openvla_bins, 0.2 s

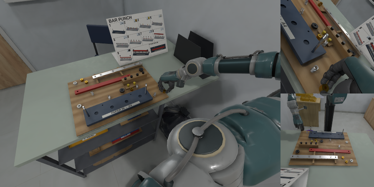R 136 -17 675, 0 65 76, -80 -45 39, 9, tips 15 36 123, 24 60 125, 6 59 124, -10 40 58, -21 40 53. Base. Camera 1348, 0 -65 -76

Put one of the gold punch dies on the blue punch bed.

128 128 128 128 128 128 0 128 128 128 128 128 128 128 128 128 128 129 126 128 129 127 128 128 128
